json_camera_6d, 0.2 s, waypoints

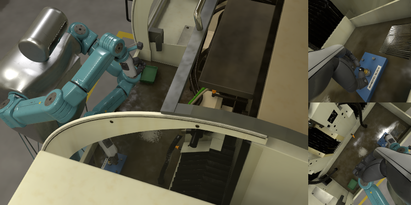R -47 -154 1623, 48 -27 84, -6 94 34, 0, tips 15 48 122, 23 49 125, 8 49 124. L -197 257 1839, -1 61 79, -69 -58 44, 7, tips 18 -31 106, 18 -63 108, 7 -44 72. Base. Camera 1666, 0 -61 -79
{"right": {"position": [-0.047, -0.154, 1.623], "rotation": [0.877, 0.213, -0.430, -0.063, 0.940, 0.337], "gripper": 0.000, "thumb": [0.015, 0.048, 0.122], "index": [0.023, 0.049, 0.125], "middle": [0.008, 0.049, 0.124]}, "left": {"position": [-0.197, 0.257, 1.839], "rotation": [-0.723, 0.543, -0.427, -0.690, -0.575, 0.439], "gripper": 0.007, "thumb": [0.018, -0.031, 0.106], "index": [0.018, -0.063, 0.108], "middle": [0.007, -0.044, 0.072]}, "base": [0.000, 0.000, 0.000]}

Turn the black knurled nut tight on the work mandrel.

{"right": {"position": [-0.047, -0.154, 1.623], "rotation": [0.877, 0.213, -0.430, -0.063, 0.939, 0.337], "gripper": 0.000, "thumb": [0.019, 0.074, 0.106], "index": [0.019, 0.028, 0.113], "middle": [0.005, 0.039, 0.119]}, "left": {"position": [-0.196, 0.257, 1.840], "rotation": [-0.545, 0.667, -0.508, -0.838, -0.433, 0.331], "gripper": 0.004, "thumb": [0.018, -0.034, 0.106], "index": [0.018, -0.060, 0.108], "middle": [0.007, -0.044, 0.073]}, "base": [0.000, 0.000, 0.000]}
